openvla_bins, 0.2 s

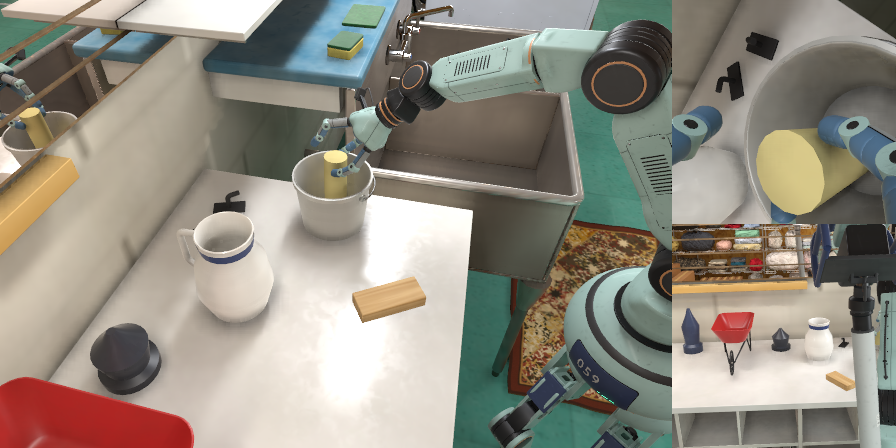R -5 -147 1082, -69 46 56, 71 56 42, 65, tips 0 -51 147, 29 16 151, -31 18 150. Camera 832, -1 -72 -69

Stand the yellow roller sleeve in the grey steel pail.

128 132 131 128 128 128 111 128 128 128 128 128 128 128 128 128
